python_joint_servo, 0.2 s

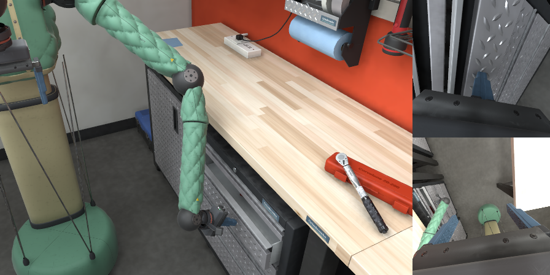R joints 96 26 -83 96 96 -99 70, 781 4 765, 0 0 -100, 0 -100 0, 110. L joints 48 40 -100 61 26 -86 55, 700 606 56, 0 87 -50, 0 -50 -87, 0. Torso joints 902. Camera 1556 49 1139, -74 38 -56, 45 89 1
right.servo_j([1.680, 0.462, -1.452, 1.678, 1.679, -1.724, 1.230])
right.gripper.move(0.110)
left.servo_j([0.830, 0.703, -1.740, 1.068, 0.445, -1.501, 0.958])
left.gripper.move(0.000)
torso.move(0.902)

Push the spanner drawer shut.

left.servo_j([0.828, 0.722, -1.744, 1.037, 0.444, -1.457, 0.941])
